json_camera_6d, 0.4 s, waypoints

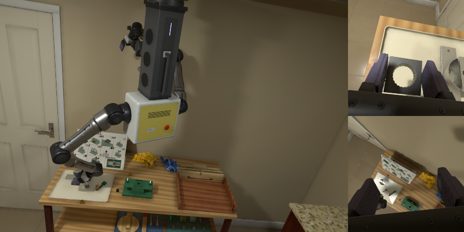R -330 -488 1688, -48 48 73, 75 -21 63, 94. L -682 440 1642, -90 41 15, -5 -42 90, 55. Base. Camera 1315, 16 -90 -42
{"right": {"position": [-0.330, -0.488, 1.688], "rotation": [-0.459, -0.849, 0.261, 0.748, -0.211, 0.629], "gripper": 0.094}, "left": {"position": [-0.682, 0.440, 1.642], "rotation": [-0.435, -0.807, -0.400, -0.045, -0.424, 0.905], "gripper": 0.055}, "base": [0.000, 0.000, 0.000]}

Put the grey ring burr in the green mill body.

{"right": {"position": [-0.330, -0.488, 1.688], "rotation": [-0.459, -0.849, 0.261, 0.748, -0.211, 0.629], "gripper": 0.094}, "left": {"position": [-0.682, 0.437, 1.641], "rotation": [-0.431, -0.807, -0.403, -0.045, -0.427, 0.903], "gripper": 0.046}, "base": [-0.001, -0.001, 0.000]}
